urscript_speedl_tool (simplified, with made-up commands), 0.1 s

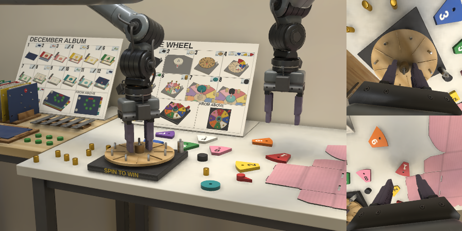R 276 311 1192, 0 100 0, 93 0 -36, 61. L -88 372 1164, 0 100 0, 93 0 37, 38. Base. Camera 421, 0 24 97, 100 1 0

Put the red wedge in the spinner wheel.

right: speedl(in_tool([0.010, 0.003, 0.066, 0.00, 0.00, -1.09]), a=5)
right: rq_move(71)
left: speedl(in_tool([0.012, 0.001, -0.133, 0.00, 0.00, 0.00]), a=5)
left: rq_move(151)
set_base([0.000, 0.000, 0.00])
